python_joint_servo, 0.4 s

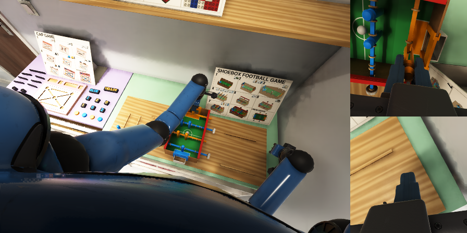R joints 28 -11 121 5 -80 -10, 429 -383 196, 47 -16 -87, -31 -95 1, 0. L joints -19 31 63 0 -93 108, 589 45 145, 0 0 -100, 100 -2 0, 17. Torso joints 816. Base. Camera 93 18 923, 46 13 -88, 28 -96 0
right.servo_j([0.496, -0.198, 2.115, 0.086, -1.402, -0.176])
right.gripper.move(0.000)
left.servo_j([-0.323, 0.533, 1.097, -0.001, -1.627, 1.876])
left.gripper.move(0.017)
torso.move(0.816)
base.move(0.000, 0.000, 0.000)

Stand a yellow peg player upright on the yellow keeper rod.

left.servo_j([-0.324, 0.544, 1.043, 0.004, -1.592, 1.877])
left.gripper.move(0.000)
